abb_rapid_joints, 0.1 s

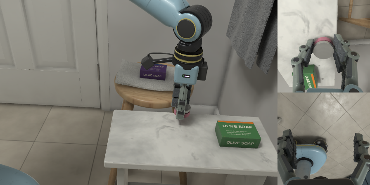R joints 52 0 39 0 -87 0, 628 -243 677, -1 0 -100, 0 -100 0, 104. L joints 0 40 67 44 -68 23, 324 563 535, 1 0 -100, -63 78 0, 38. Torso joints 359. Camera 645 97 955, -60 58 -56, 68 73 4
T_ROB_R: MoveAbsJ [52.3,0.2,39.0,0.2,-87.1,-0.2], vmax, fine, tool0;
T_ROB_R: g_MoveTo 104.0;
T_ROB_L: MoveAbsJ [0.3,40.3,67.0,43.8,-68.2,23.0], vmax, fine, tool0;
T_ROB_L: g_MoveTo 37.9;
Set_torso [359.4];

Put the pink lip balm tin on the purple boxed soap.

T_ROB_L: MoveAbsJ [-2.4,43.8,73.1,46.8,-70.8,26.4], vmax, fine, tool0;
T_ROB_L: g_MoveTo 34.4;
